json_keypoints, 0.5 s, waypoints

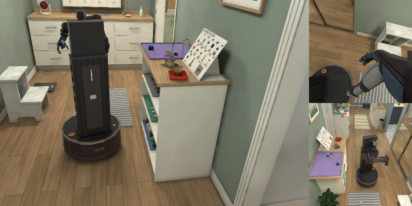R 274 126 864, -52 -20 -83, 45 76 -47, 75, tips 13 -4 104, 20 83 105, 5 83 105, -8 34 55, -18 33 50. Base. Camera -1882 354 1463, 79 -41 -46, -44 -90 5
{"arm": {"points": [336.8, 149.4, 963.6, 252.4, 89.9, 886.3, 295.4, 161.5, 842.1], "thumb": [13.0, -4.3, 104.4], "index": [20.3, 83.1, 105.1], "middle": [5.0, 82.5, 105.3], "ring": [-8.3, 34.1, 55.1], "little": [-18.0, 32.8, 50.3]}, "base": [0.0, 0.0, 0.000]}

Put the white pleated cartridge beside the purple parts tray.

{"arm": {"points": [336.3, 149.7, 842.0, 252.1, 90.5, 764.5, 294.9, 161.8, 720.5], "thumb": [13.1, -4.2, 104.4], "index": [20.2, 83.2, 105.1], "middle": [4.9, 82.7, 105.3], "little": [-17.8, 32.9, 50.4]}, "base": [-0.2, -0.1, 0.000]}
